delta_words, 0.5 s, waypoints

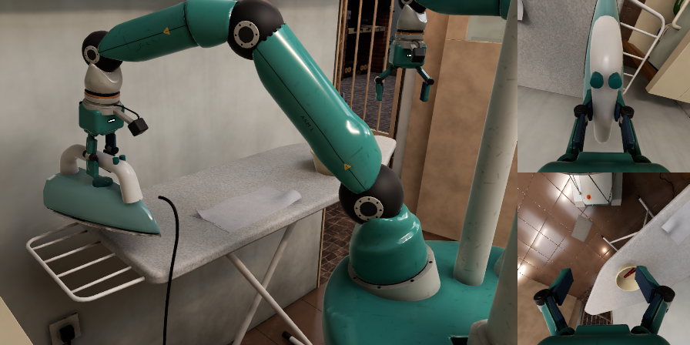R 348 247 1085, 0 100 0, -100 0 2, 96. L -312 341 855, -16 98 9, -53 -1 -85, 28. Camera 1386, 1 38 93, 100 -2 0

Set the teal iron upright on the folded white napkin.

R right 1 tipaway 0 L right 148 up 8 away 71 ccw 34 tipright 1 close 28
